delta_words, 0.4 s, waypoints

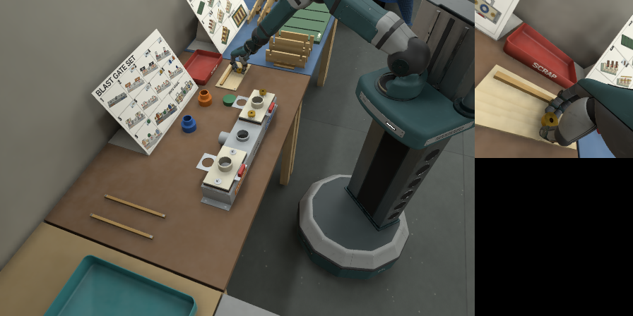R -33 957 1299, 1 100 0, -75 0 67, 22, tips 15 28 124, 24 65 126, 6 66 125. Base. Camera 1801, -3 78 63, 100 4 0

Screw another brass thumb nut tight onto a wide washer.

R left 10 up 30 near 20 tipaway 0 close 15t501511497i499494499m500494498 B500500500
